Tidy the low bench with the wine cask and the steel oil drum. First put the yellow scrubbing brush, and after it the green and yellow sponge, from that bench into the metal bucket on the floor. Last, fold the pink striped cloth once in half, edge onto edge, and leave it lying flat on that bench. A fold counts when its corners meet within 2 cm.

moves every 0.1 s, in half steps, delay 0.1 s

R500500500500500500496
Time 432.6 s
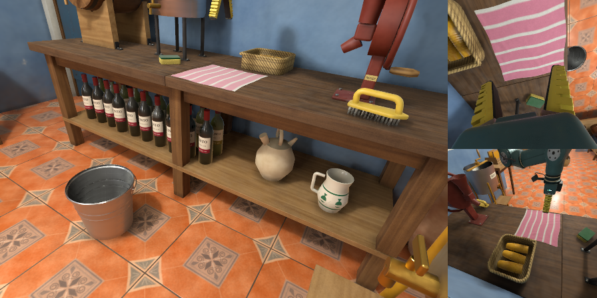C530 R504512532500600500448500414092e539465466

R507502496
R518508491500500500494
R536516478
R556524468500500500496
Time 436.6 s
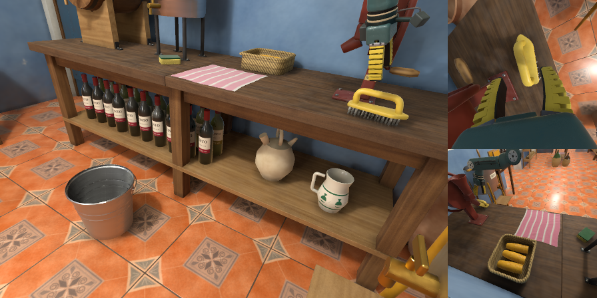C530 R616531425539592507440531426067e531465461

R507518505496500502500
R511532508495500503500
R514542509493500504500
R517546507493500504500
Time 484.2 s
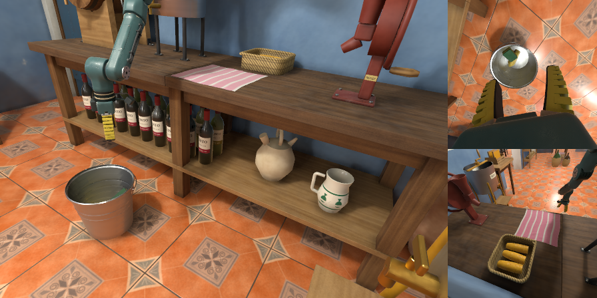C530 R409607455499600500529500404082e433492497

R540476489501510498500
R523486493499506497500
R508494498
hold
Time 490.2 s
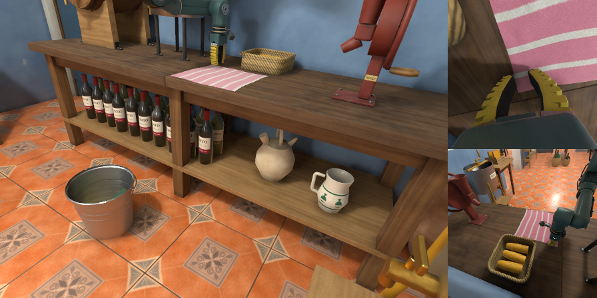C530 R502562563500600500447500415027e440494522

R500508500
R500508500
R500508500
R500508500
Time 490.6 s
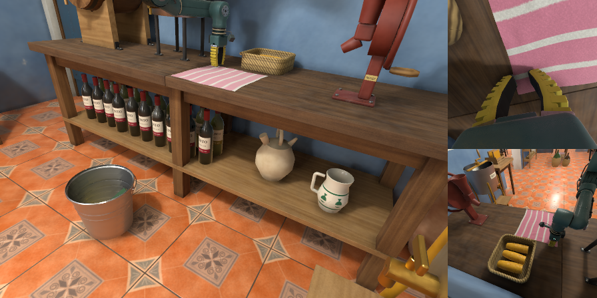C530 R502564564500600500447500415027e440494522

R500508500
R500508500
R500500500
hold
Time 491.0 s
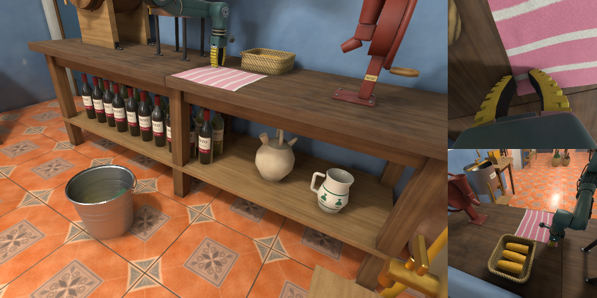C530 R502564564500600500447500415027e441494523

hold
hold
hold
hold
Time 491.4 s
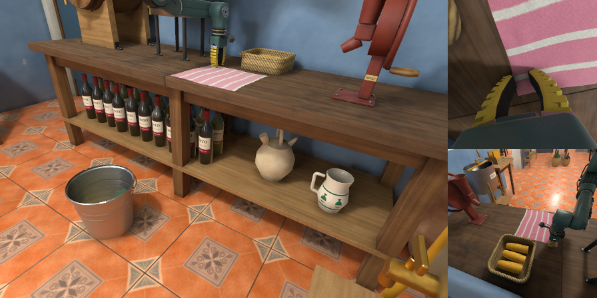C530 R502564564500600500447500415027e441494522

R500504500
R500506500
R500506500
R498506499500500500490
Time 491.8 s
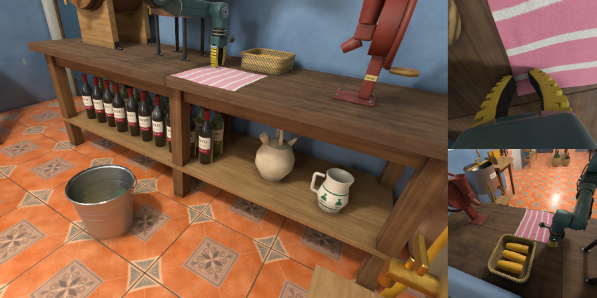C530 R502564564500600500447500415027e441494523

R496506495500500500490
R494506491500500500490
R493506489500500500490
R493506489500500500491
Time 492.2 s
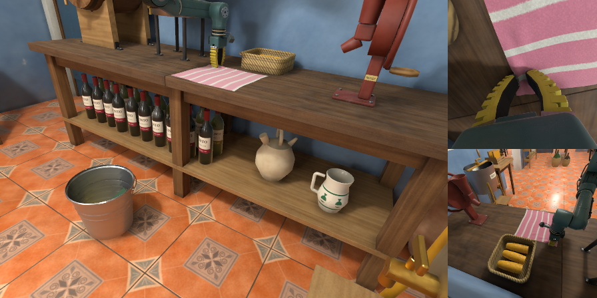C530 R502565563500600500447500415016e440494522

R494504491500500500493
R495502492
R498502496
hold
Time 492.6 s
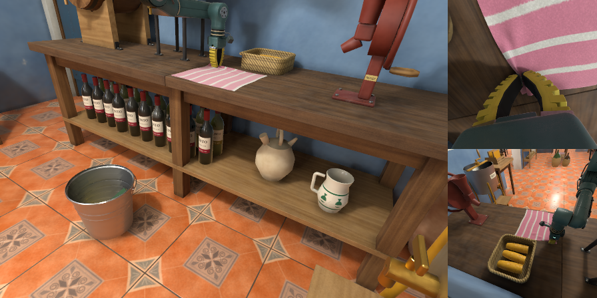C530 R501565561500600500447500415004e439494521

hold
hold
hold
hold
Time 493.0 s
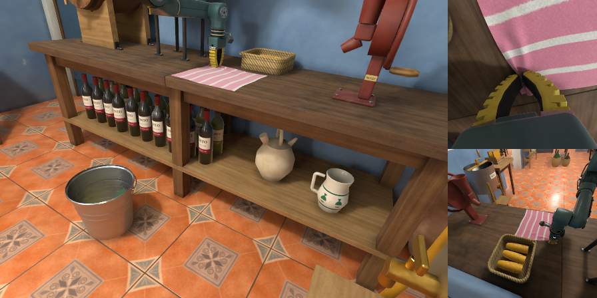C530 R501565561500600500447500415004e439494521

hold
hold
hold
hold
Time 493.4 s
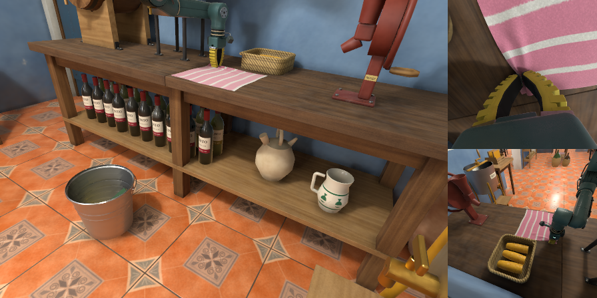C530 R501565561500600500447500415004e439494521

hold
hold
hold
hold
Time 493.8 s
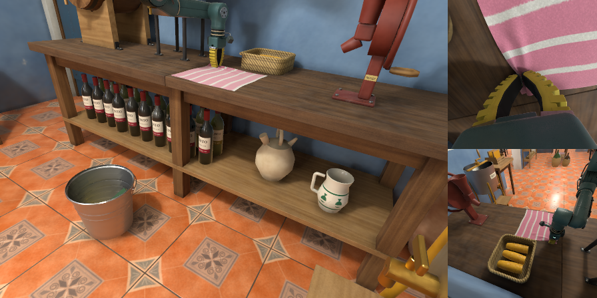C530 R501565561500600500447500415004e439494521

hold
hold
hold
hold
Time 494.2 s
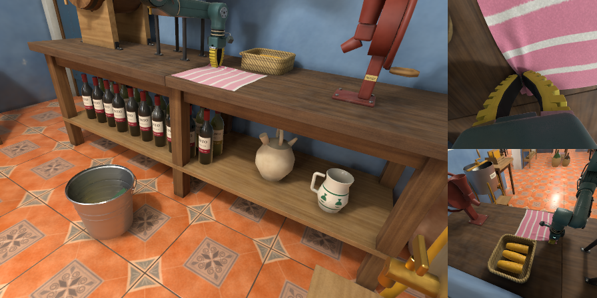C530 R501565561500600500447500415004e439494521

hold
hold
hold
hold
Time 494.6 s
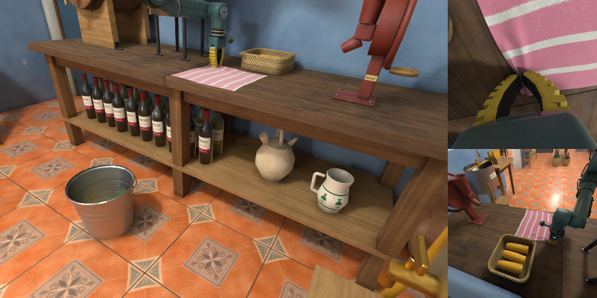C530 R501565561500600500447500415004e439494521

hold
hold
hold
hold
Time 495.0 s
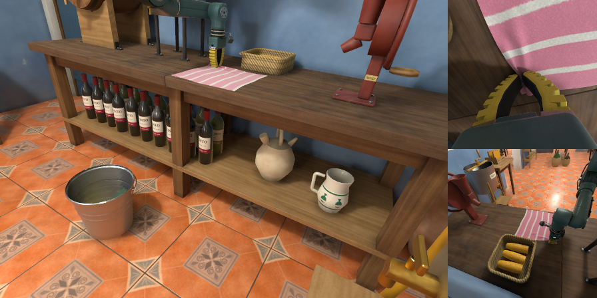C530 R501565561500600500447500415004e439494521

hold
hold
hold
hold
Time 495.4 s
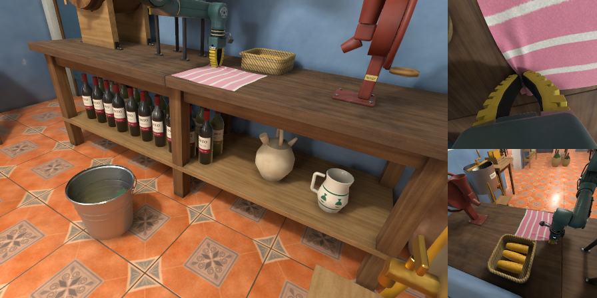C530 R501565561500600500447500415004e439494521

hold
hold
hold
hold
